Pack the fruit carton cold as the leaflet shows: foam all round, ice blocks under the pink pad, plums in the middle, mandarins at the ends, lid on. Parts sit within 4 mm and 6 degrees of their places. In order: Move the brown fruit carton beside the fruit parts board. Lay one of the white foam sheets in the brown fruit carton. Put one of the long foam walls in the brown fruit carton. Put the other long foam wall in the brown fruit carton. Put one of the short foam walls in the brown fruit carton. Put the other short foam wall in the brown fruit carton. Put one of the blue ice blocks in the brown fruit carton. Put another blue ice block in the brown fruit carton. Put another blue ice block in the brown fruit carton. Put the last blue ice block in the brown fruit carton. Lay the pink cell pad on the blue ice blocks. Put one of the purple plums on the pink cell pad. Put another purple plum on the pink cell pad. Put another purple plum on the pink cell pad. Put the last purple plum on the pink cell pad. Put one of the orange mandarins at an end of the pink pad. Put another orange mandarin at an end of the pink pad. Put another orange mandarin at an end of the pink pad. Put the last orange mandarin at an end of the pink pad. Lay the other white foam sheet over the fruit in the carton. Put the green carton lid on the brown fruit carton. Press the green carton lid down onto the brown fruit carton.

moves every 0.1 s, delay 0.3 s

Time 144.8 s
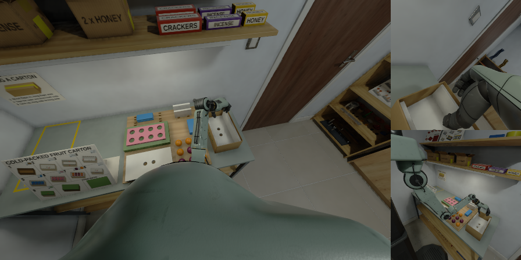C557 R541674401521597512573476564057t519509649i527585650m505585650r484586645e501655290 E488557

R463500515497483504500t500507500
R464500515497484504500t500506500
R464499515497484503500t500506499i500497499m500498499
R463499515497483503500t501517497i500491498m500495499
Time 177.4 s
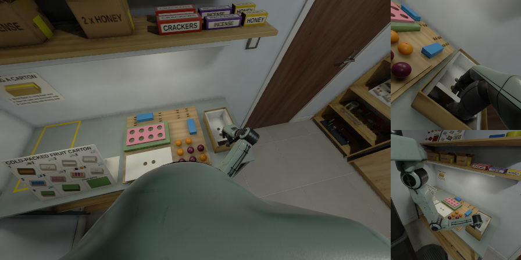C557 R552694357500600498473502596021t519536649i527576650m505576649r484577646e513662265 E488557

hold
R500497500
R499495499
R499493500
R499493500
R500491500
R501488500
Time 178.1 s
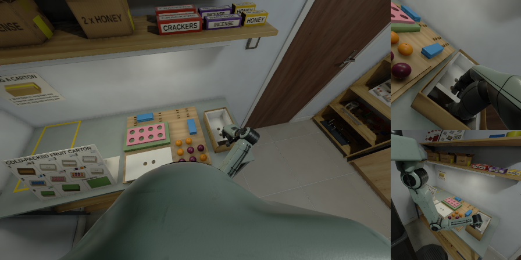C557 R552693357500600498473502596022t519536649i527576650m505577650r484578646e513662265 E488557

R501484501
R500483500
R499487500
R500491500
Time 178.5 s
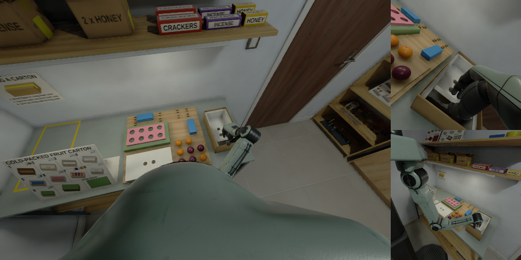C557 R552689357500600498473502596022t519536649i527576650m505577650r484578646e514662266 E488557

R500495500
hold
hold
R500500496t500499500i500501500m500501500
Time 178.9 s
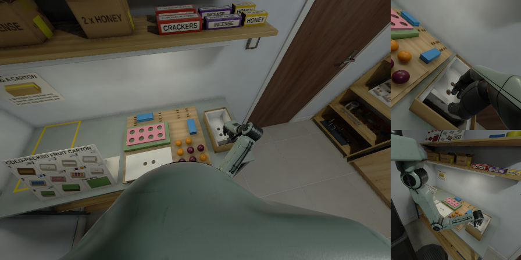C557 R552683357500600498473502596022t519536649i527576650m505577650r484578646e515661268 E488557

R501500492500501500500t500495500i500505500m500504500r500504500
R501500489t500492500i500508500m500508500r500507500
R500500488500501500500t500490500i500510500m500510500r500510500
R501500488500502500500t500489500i500511500m500511500r500511500
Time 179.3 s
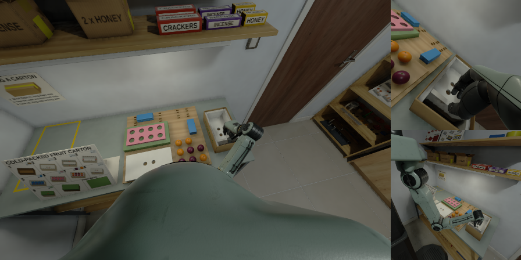C557 R552683356500600498473502596022t519536649i527577650m505577650r484578646e515661268 E488557

R501499488501502500500t500489500i500511500m500511500r500511500
R501500489t500488500i500511500m500511500r500511499
R501500492500501500500t500488500i500511500m500511500r500511499
R500500496t500488500i500511500m500511500r500511500
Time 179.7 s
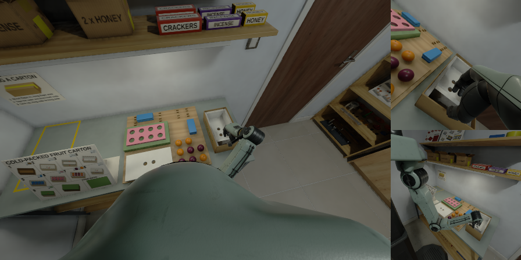C557 R552683351500600498475502597043t519525649i527587650m505588650r484588646e513662264 E488557

Rt500489500i500511500m500511500r500511500
Rt500489500i500511500m500511500r500511500
Rt500491500i500509500m500509500r500509500
hold
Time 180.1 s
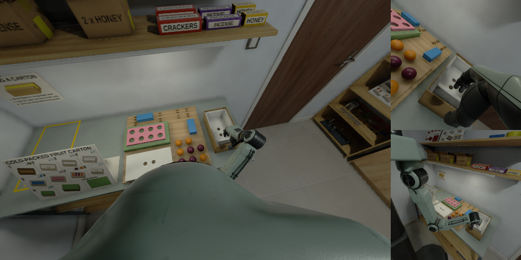C557 R553683348500600499477501597072t519511649i528602650m505602650r484602645e512663262 E488557

hold
R500505499
R500512499
R500519500
